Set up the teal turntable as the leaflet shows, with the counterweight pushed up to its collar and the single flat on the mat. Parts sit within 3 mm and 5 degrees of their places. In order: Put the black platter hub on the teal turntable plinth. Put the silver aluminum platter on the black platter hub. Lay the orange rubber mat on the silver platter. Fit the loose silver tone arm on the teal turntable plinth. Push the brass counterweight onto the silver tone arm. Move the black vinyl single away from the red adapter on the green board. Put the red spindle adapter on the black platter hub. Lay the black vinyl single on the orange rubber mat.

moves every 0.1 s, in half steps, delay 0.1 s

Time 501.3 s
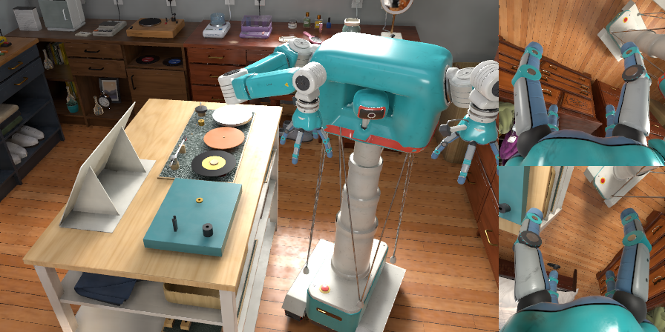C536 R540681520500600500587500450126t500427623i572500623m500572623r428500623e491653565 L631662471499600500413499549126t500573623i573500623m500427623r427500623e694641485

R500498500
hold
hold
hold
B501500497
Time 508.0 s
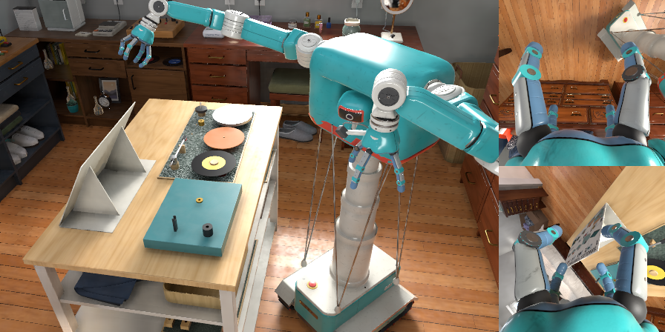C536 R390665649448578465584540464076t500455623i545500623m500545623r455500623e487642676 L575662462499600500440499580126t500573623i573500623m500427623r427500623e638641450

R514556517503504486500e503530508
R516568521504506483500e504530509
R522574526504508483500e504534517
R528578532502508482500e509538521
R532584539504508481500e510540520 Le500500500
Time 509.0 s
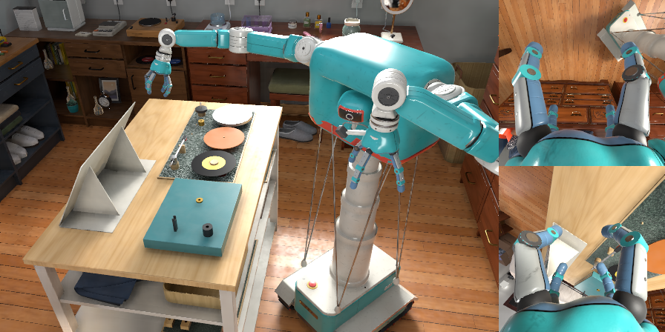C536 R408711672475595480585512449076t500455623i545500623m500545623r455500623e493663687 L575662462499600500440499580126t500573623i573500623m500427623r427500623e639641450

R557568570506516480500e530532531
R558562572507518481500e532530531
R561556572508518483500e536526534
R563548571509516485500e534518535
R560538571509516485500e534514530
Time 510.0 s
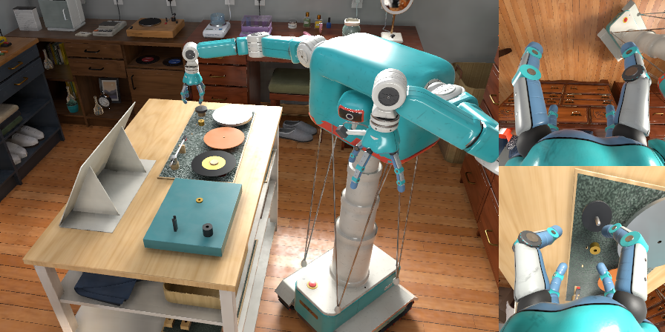C536 R438734707498600498568500427076t500455623i545500623m500545623r455500623e510672703 L575662462499600500440499580126t500573623i573500623m500427623r427500623e639641450

R527504530504506495500e515500512
R519500521503504498500
R510500512503504498500
hold
hold
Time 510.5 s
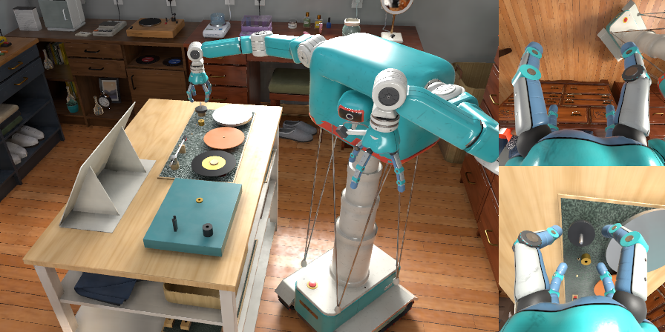C536 R441735711500600500566501425076t500455623i545500623m500545623r455500623e513672705 L575662462499600500440499580126t500573623i573500623m500427623r427500623e639641450

hold
R503496501
R503500501
R502512499
R502528499
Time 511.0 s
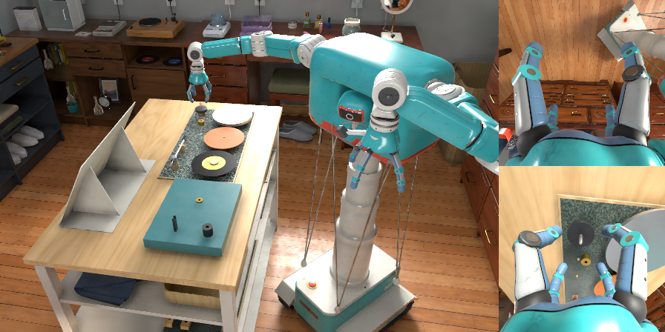C536 R441737711500600501566500425076t500455623i545500623m500545623r455500623e513673705 L575662462499600500440499580126t500573623i573500623m500427623r427500623e639641450

R501542502
R501550502
R501544502
R502534499
R502520499
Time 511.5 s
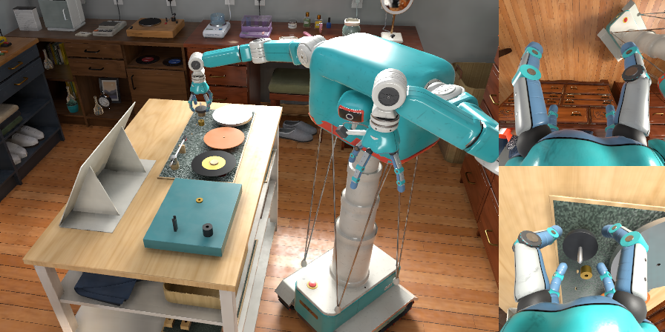C536 R441748711500600500566500425076t500455623i545500623m500545623r455500623e512680702 L575662462499600500440499580126t500573623i573500623m500427623r427500623e639641450

R502512499
hold
R501498502
hold
hold
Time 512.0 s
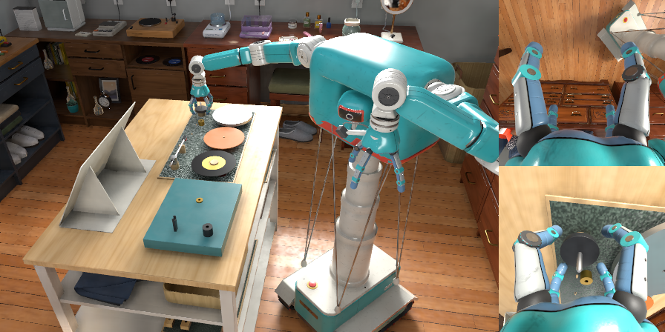C536 R441750711500600500566500425076t500455623i545500623m500545623r455500623e512681701 L575662462499600500440499580126t500573623i573500623m500427623r427500623e639641450

hold
hold
R501494502
hold
hold
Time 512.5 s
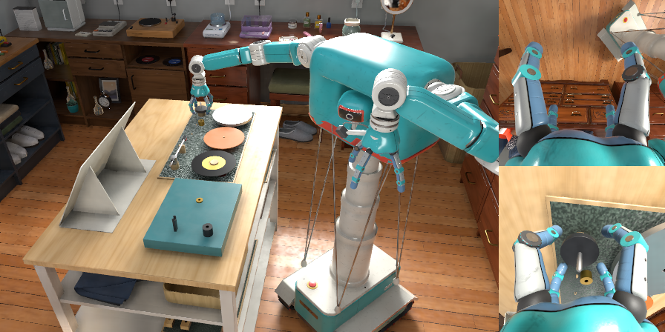C536 R441750711500600501566501425076t500455623i545500623m500545623r455500623e512681701 L575662462499600500440499580126t500573623i573500623m500427623r427500623e639641450

Rt500501500i499500500m500499500r501500500
Rt500509500i491500500m500491500r509500500
Rt500512500i488500500m500488500r512500500
Rt500512500i488500500m500488500r512500500
Rt500512500i487500500m500487500r513500500
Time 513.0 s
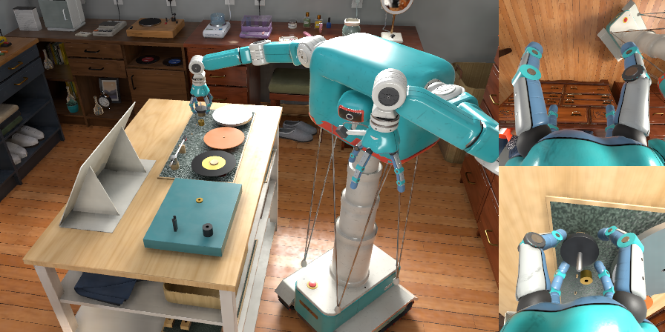C536 R441750711500600501566501425056t500465623i535500624m500535624r465500624e512681701 L575662462499600500440499580126t500573623i573500623m500427623r427500623e639641450

Rt500502500i488500500m500488500r507500500
Rt500510496i487500495m500487495r515500495
Rt500520491i475500488m500475488r528500487
Rt500527487i467500481m500467481r537500480
R500492500i468500483
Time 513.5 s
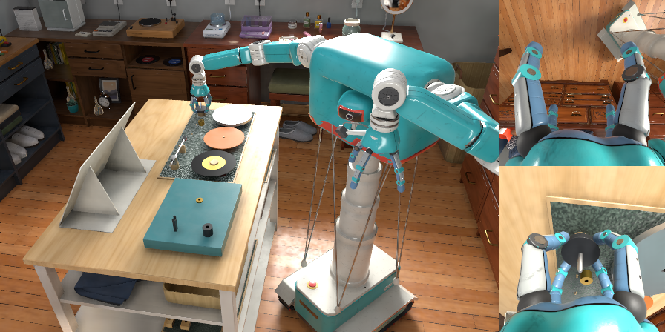C536 R441750711500600501566501425049t500468623i530500623m500530623r468500623e512681701 L575662462499600500440500580126t500573623i573500623m500427623r427500623e639641450

R500484500t500525489m500468483r535500482
R500472500
R500462500
R499450498
R499434498500502500500
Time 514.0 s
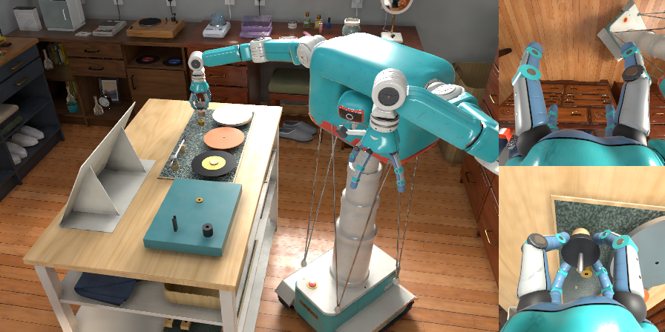C536 R441743711500600501566501425049t500468623i530500623m500530623r468500623e512676703 L575662462499600500440500580126t500573623i573500623m500427623r427500623e639641450

R501418490500504500500
R501404480500506500500
R505420449499508498500
R509452411499512498500
R511478385500514500500 L500498500
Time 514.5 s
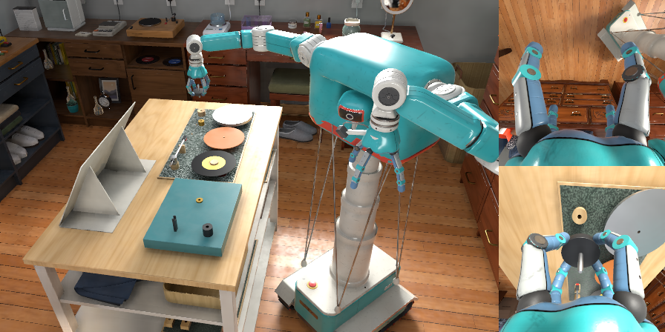C536 R442723696500600501559500419049t500468623i530500623m500530623r468500623e514667707 L575662462499600500440500580126t500573623i573500623m500427623r427500623e639641450

R512488375498512501500
R512490375498512501500
R513490377499514498500
R512492375499514498500
R509494375498512501500
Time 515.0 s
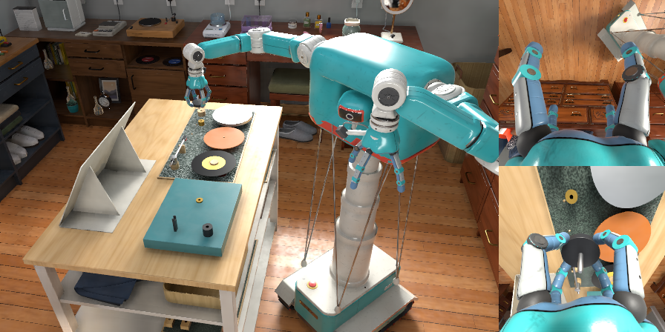C536 R446722661500600501549501413049t500468623i530500623m500530623r468500623e508669701 L575662462499600500440500580126t500573623i573500623m500427623r427500623e639641450

R509494375498512501500
R509496375499514498500
R509496375499514498500
R508494373498512501500
R513492373498512501500e452522422
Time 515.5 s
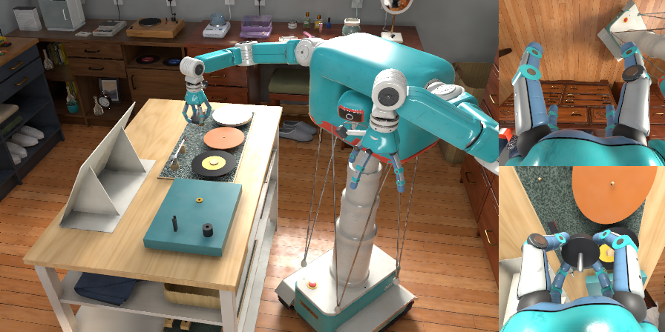C536 R448721630500600501539500408049t500468623i530500623m500530623r468500623e494678684 L575662462499600500440500580126t500573623i573500623m500427623r427500623e639641450

R517490375498512501500e452508419
R515490376498512501500i469499483m499468483r535499481e455498415
R513492377499514498500i469499483m499468483r535499481e459500407
R512492375499514498500i469499484m499468484r535499482e462494401
R511490374498512501500i469499484m499468483r535499482e469496394
